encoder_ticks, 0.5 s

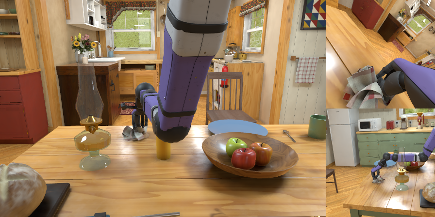R joints 28 22 79 -2 -64 1, 551 -276 17, 1 0 -100, 89 -45 1, 0, tips 17 57 114, 27 63 123, 5 45 118, -12 51 120, -27 54 107. Torso joints 324. Base. Camera -237 324 390, 69 -67 -26, -70 -72 -1
2372,2294,2951,2024,1325,2056,0,17,57,114,27,63,123,5,45,118,-12,51,120,-27,54,107,324,0,0,2048

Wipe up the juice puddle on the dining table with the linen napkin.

2345,2307,2929,2061,1333,2044,0,20,74,102,20,40,115,4,44,118,-12,51,120,-27,54,107,324,0,0,2048
